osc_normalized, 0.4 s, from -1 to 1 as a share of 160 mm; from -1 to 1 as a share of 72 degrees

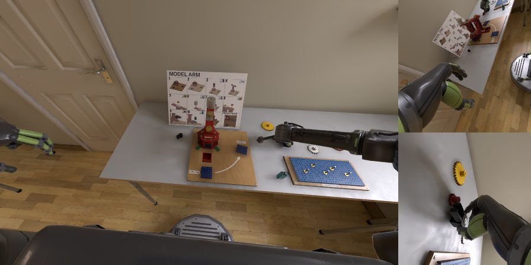R 542 -423 834, -7 -64 -77, 99 -12 0, 18, tips 15 24 124, 15 70 125, 6 43 74, -10 40 66, -22 39 59. L 228 468 1080, 0 0 -100, -76 65 0, 61, tips 15 -9 125, 24 -85 125, 7 -84 125, -10 -40 66, -22 -40 59. Base. Head 5 50. Camera 97 7 1395, 63 5 -77, 8 -100 0

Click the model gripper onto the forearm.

[0.000, 0.000, 0.000, 0.000, 0.000, 0.000, 0.98, 0.021, 0.164, -0.084, 0.030, -0.156, -0.090, 0.001, 0.000, -0.023, 0.000, 0.000, -0.023, 0.006, 0.006, -0.020, 0.000, 0.000, 0.000, 0.000, 0.000, 0.000, -0.27, 0.000, 0.000, 0.000, 0.000, 0.000, 0.000, 0.000, 0.000, 0.000, 0.000, 0.000, 0.000, 0.000, 0.000, 0.000, 0.000, 0.000, 0.000, 0.000, 0.000]
